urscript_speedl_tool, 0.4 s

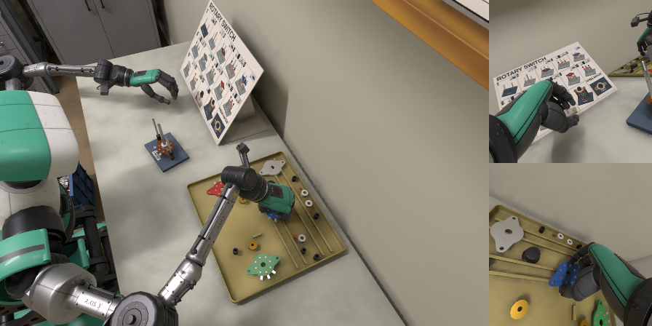R 104 764 385, 0 100 -1, 99 0 10, 32, tips 15 14 124, 15 79 125, 6 44 64, -10 41 57, -22 41 52. L -235 728 778, 64 75 -16, -77 63 -14, 20, tips 15 -30 124, 21 -64 125, 4 -65 125, -12 -65 122, -27 -67 109. Base. Camera 806, 2 82 58, 100 -2 0

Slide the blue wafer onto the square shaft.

speedl(in_tool([0.008, -0.011, -0.017, 0.00, 0.00, 0.00]), a=5) # right
rq_move(208) # right
set_thumb([0.000, 0.000, 0.000]) # right
set_index([0.000, 0.000, 0.000]) # right
set_middle([0.000, 0.000, 0.000]) # right
set_ring([-0.002, 0.004, -0.001]) # right
set_little([-0.001, 0.002, -0.002]) # right
speedl(in_tool([0.000, 0.000, 0.000, 0.00, 0.00, 0.00]), a=5) # left
rq_move(202) # left
set_thumb([0.000, 0.000, 0.000]) # left
set_index([0.000, 0.000, 0.000]) # left
set_middle([0.000, 0.000, 0.000]) # left
set_ring([0.000, 0.000, 0.000]) # left
set_little([0.000, 0.000, 0.000]) # left
set_base([0.000, 0.000, 0.000])
